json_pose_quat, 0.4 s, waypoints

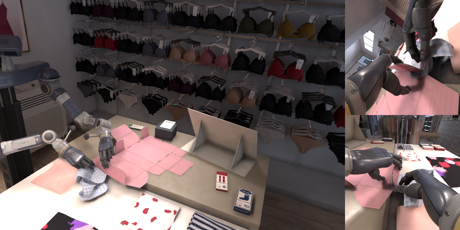R 636 -32 30, 27 50 -82, 95 -29 13, 0, tips 16 57 121, 24 71 125, 6 70 125, -10 43 56, -22 42 51. L 715 15 34, 47 -20 -86, -48 76 -44, 67, tips 13 -9 124, 24 -88 126, 8 -95 125, -10 -41 65, -21 -40 59. Base. Camera 1460 -783 820, -40 82 -41, 88 46 7
{"right": {"position": [0.636, -0.032, 0.030], "rotation": [0.120, -0.757, -0.582, -0.271], "gripper": 0.000, "thumb": [0.016, 0.057, 0.121], "index": [0.024, 0.071, 0.125], "middle": [0.006, 0.070, 0.125], "ring": [-0.010, 0.043, 0.056], "little": [-0.022, 0.042, 0.051]}, "left": {"position": [0.715, 0.015, 0.034], "rotation": [0.202, -0.301, 0.916, -0.175], "gripper": 0.067, "thumb": [0.013, -0.009, 0.124], "index": [0.024, -0.088, 0.126], "middle": [0.008, -0.095, 0.125], "ring": [-0.010, -0.041, 0.065], "little": [-0.021, -0.040, 0.059]}, "base": [0.000, 0.000, 0.000]}

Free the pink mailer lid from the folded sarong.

{"right": {"position": [0.625, -0.027, 0.033], "rotation": [0.109, -0.758, -0.588, -0.260], "thumb": [0.018, 0.075, 0.110], "index": [0.022, 0.059, 0.122], "middle": [0.005, 0.060, 0.120], "ring": [-0.010, 0.043, 0.055], "little": [-0.021, 0.041, 0.051]}, "left": {"position": [0.717, 0.016, 0.024], "rotation": [0.200, -0.304, 0.915, -0.177], "gripper": 0.069, "thumb": [0.015, -0.005, 0.125], "index": [0.024, -0.087, 0.125], "middle": [0.006, -0.089, 0.125], "ring": [-0.010, -0.041, 0.066], "little": [-0.021, -0.040, 0.058]}}
